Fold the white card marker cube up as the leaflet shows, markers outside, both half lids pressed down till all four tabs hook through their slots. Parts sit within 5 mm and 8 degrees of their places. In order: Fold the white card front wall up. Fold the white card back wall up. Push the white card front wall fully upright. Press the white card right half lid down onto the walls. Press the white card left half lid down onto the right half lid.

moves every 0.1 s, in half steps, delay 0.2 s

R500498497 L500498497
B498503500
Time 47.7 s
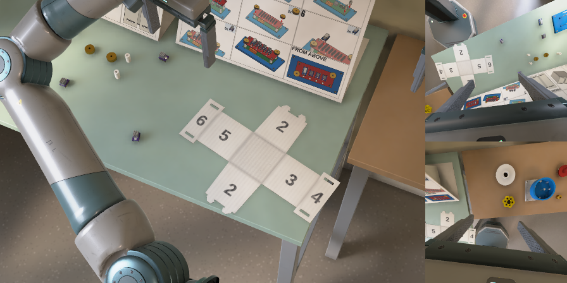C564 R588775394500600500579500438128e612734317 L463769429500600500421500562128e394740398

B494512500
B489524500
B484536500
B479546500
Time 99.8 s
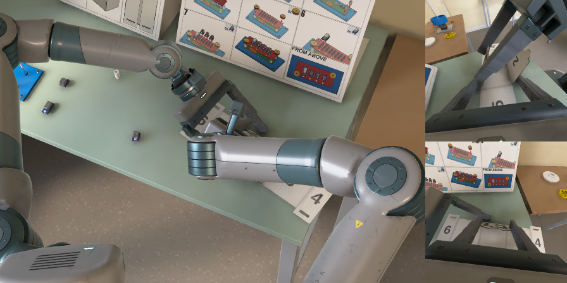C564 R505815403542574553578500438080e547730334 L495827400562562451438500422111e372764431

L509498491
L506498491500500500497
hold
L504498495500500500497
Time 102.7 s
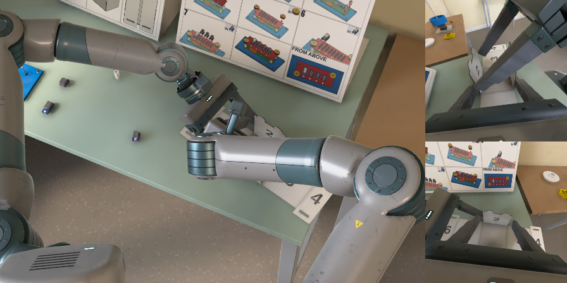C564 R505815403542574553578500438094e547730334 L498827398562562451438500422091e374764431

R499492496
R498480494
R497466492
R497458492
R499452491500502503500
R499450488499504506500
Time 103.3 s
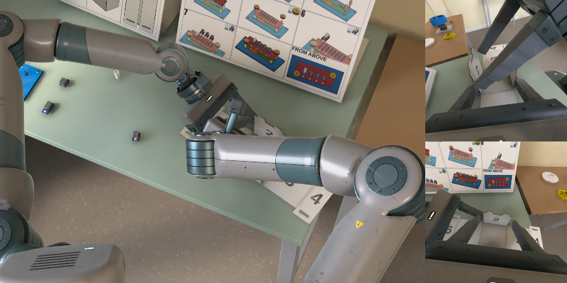C564 R504811402542574553578500438094e547727333 L498827398562562451438500422091e374764431

R501446487499508513500
R505446482500510517500
R508450477498512521500
R513458474497514524500
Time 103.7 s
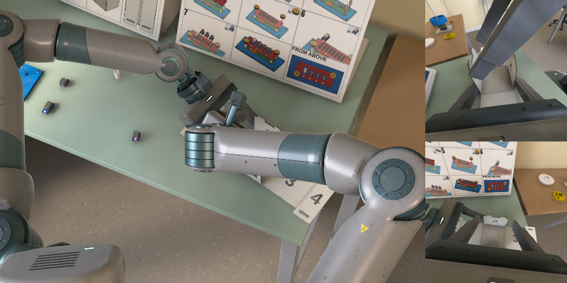C564 R504803401540576551577503436094e549722329 L497827398562562451438500422091e374764431

R518472473498516526500
R519486475497516527500
R520498476498518528500
R520502476496518529500
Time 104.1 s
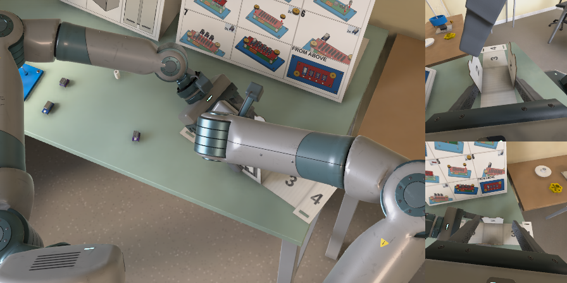C564 R506797397534581548571511430094e554721324 L497827398562562451438500422091e374764431

R523502474497518531500
R524502471497520531500
R528502470497520531500
R528502470497520531500
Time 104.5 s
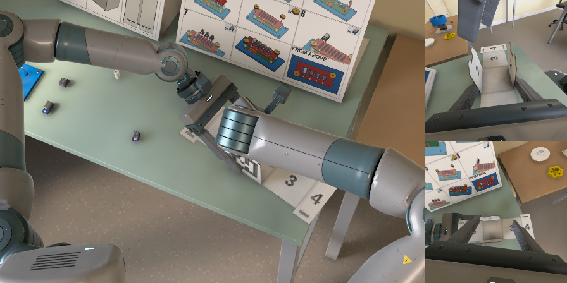C564 R510797393523588542559522422094e565726315 L497827398562562451438500422091e374764431

R530502469497520534497
R533502470497522534500
R534500469496522537497
R533502467496522537500
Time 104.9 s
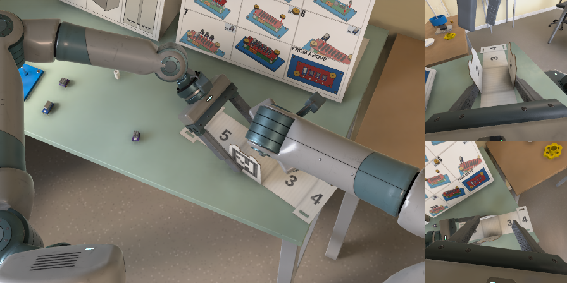C564 R515797389511592539544530415091e573731306 L497827398562562451438500422091e374764431

R533500467496522537497
R531500468498522536500e539534434
R533498470498522536497
R530498469498522536500
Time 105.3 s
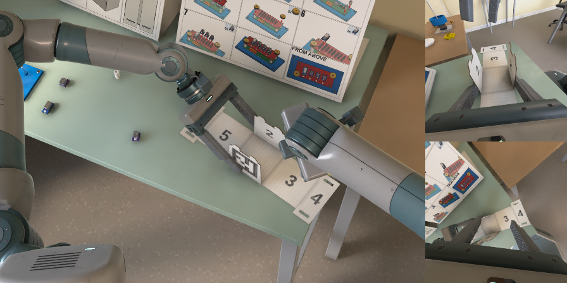C564 R521798384496593536525536410085e581737295 L497827398562562451438500422091e374764431

R530502469496522537497
R533506470495522535500
R536512472495520535497
R542518473497520534500
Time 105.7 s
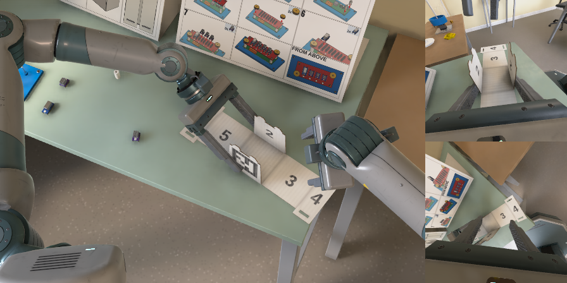C564 R526798379481592535505537407079e587744284 L497827398562562451438500422091e374764431

R542524476498522536497
R540528477498522536500
R536532478497522534497
R534534479496520532500
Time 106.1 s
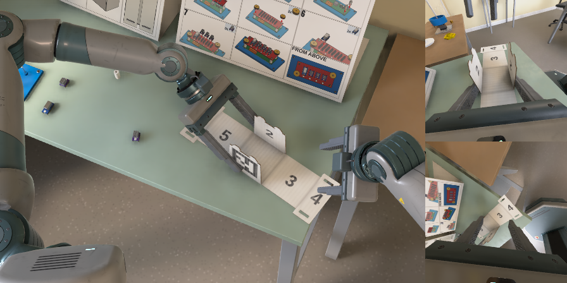C564 R533801375467587536486534407073e591753272 L497827398562562451438500422091e374764431

R531536481497520531497
R529538482497518531500
R526540482497518531497
R523542484499518530500
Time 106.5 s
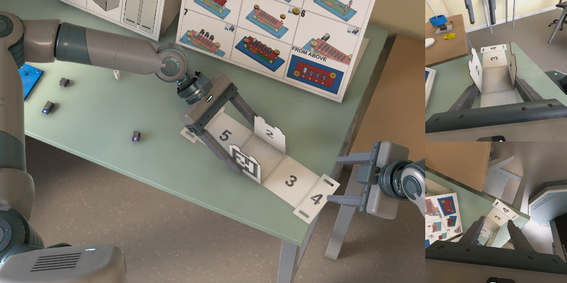C564 R539807372455580539469527409067e593761263 L498827398562562451438500422091e374764431

R518542487498518528497
R511544492497518527500e499538471
R507542495498516526497
R503542498497514524500
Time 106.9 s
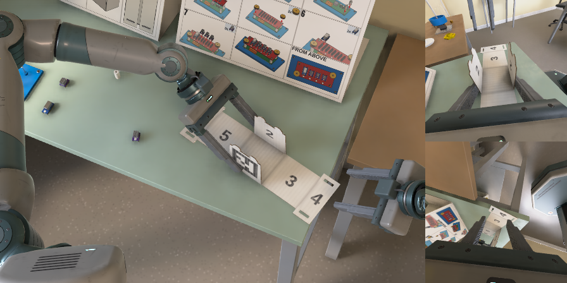C564 R543815369446572543456519412061e594769256 L498827398562562451438500422091e374764431

R498542501499514523497
R496544505498514521500
R493548507498512518497
R493548507500510517500
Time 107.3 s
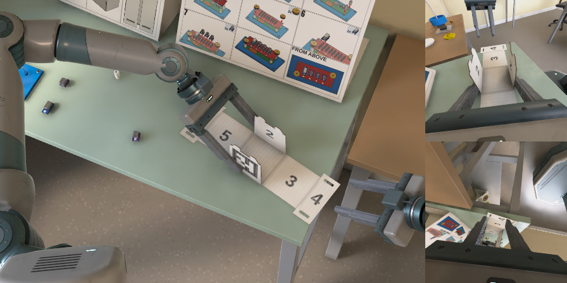C564 R543822369440565547446510416055e593776253 L498827398562562451438500422091e374764431

R491544509499510516497
R490540507499510513500
R492530506500508510497
hold
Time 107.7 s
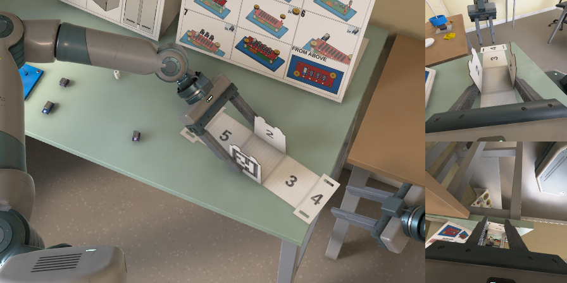C564 R542830371437559550440503420049e592782253 L498827398562562451438500422091e374764431

R497506502500502503497
R497498500500500500500
R497498500500500500497
hold
